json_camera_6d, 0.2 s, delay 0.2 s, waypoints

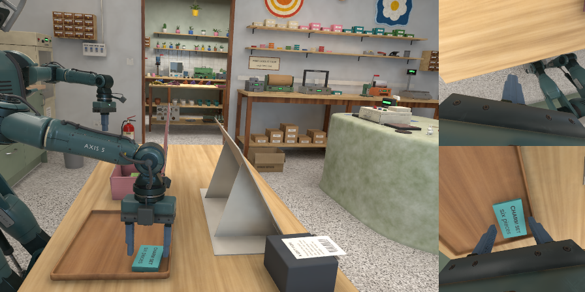R -157 230 726, -6 98 18, 100 5 2, 67. L -516 -79 1476, -4 99 15, -28 13 -95, 0. Base. Camera 1244, 5 -97 -24
{"right": {"position": [-0.157, 0.230, 0.726], "rotation": [-0.009, -0.180, 0.984, 0.998, 0.053, 0.019], "gripper": 0.067}, "left": {"position": [-0.516, -0.079, 1.476], "rotation": [0.959, 0.077, -0.274, -0.283, 0.134, -0.950], "gripper": 0.000}, "base": [0.000, 0.000, 0.000]}

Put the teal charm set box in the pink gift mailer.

{"right": {"position": [-0.159, 0.245, 0.730], "rotation": [-0.009, -0.179, 0.984, 0.999, 0.051, 0.018], "gripper": 0.068}, "left": {"position": [-0.516, -0.080, 1.476], "rotation": [0.959, 0.070, -0.275, -0.282, 0.130, -0.951], "gripper": 0.000}, "base": [0.000, 0.000, 0.000]}
